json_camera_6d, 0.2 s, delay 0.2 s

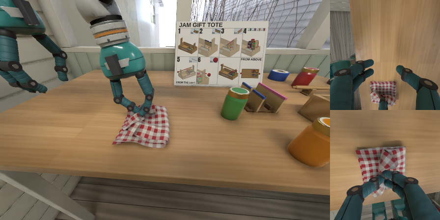R -64 -2 283, 19 81 55, 98 -14 -13, 0, tips 0 -9 145, 12 4 146, -12 5 146. L -268 -70 255, 0 82 57, 9 -57 82, 49, tips 0 34 145, 12 -33 147, -12 -33 147. Base. Head 5 35. Camera 220, 0 -82 -57
{"right": {"position": [-0.064, -0.002, 0.283], "rotation": [0.023, -0.562, 0.827, 0.981, -0.144, -0.126], "gripper": 0.000, "thumb": [0.000, -0.009, 0.145], "index": [0.012, 0.004, 0.146], "middle": [-0.012, 0.005, 0.146]}, "left": {"position": [-0.268, -0.070, 0.255], "rotation": [-0.996, -0.052, 0.070, 0.087, -0.569, 0.818], "gripper": 0.049, "thumb": [0.000, 0.034, 0.145], "index": [0.012, -0.033, 0.147], "middle": [-0.012, -0.033, 0.147]}, "base": [0.000, 0.000, 0.000], "head": [0.087, 0.611]}

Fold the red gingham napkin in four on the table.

{"right": {"position": [-0.069, 0.002, 0.287], "rotation": [0.024, -0.570, 0.822, 0.978, -0.157, -0.137], "gripper": 0.000, "thumb": [0.000, -0.003, 0.143], "index": [0.012, -0.002, 0.144], "middle": [-0.012, 0.002, 0.145]}, "left": {"position": [-0.267, -0.070, 0.255], "rotation": [-0.996, -0.052, 0.070, 0.087, -0.569, 0.818], "gripper": 0.049, "thumb": [0.000, 0.034, 0.145], "index": [0.012, -0.033, 0.147], "middle": [-0.012, -0.033, 0.147]}, "base": [0.000, 0.000, 0.000], "head": [0.086, 0.611]}
